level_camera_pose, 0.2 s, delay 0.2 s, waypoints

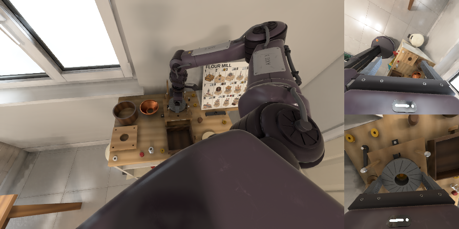R 33 596 478, 0 100 -1, -5 -1 -100, 102. L -415 195 92, 0 100 0, -48 0 88, 110. Base. Head -39 56. Camera 718, 0 83 56, 100 0 0
R508649370500600499495499400102 L396549273500600500452500588110 B500500500 E500500

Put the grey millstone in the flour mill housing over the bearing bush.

R508653369500600500494500400091 L396549273501600500452501587110
